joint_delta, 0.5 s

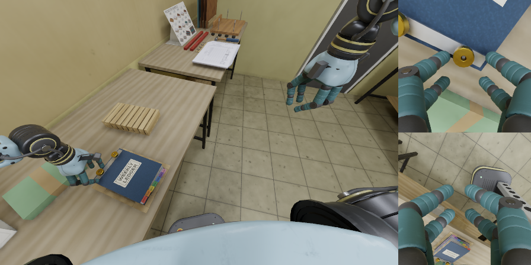R joints -15 102 42 117 -66 107 27, 357 -349 316, 0 0 -100, -99 -17 0, 12, tips 18 -21 131, 19 8 131, -19 8 131, -19 -21 131. L joints -27 111 5 123 -87 61 -145, 369 349 76, 0 0 -100, -100 6 0, 42, tips 20 33 129, 19 -26 133, -19 -28 131, -19 28 131. Torso joints 729. Base. Camera 125 -13 570, 59 -10 -80, -18 -98 0

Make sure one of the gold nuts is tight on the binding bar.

R499501500499500499500501i500500500m500500500r500500500 L500500501499502501499498t499496502i500497498m500500500r500500500 B500500500
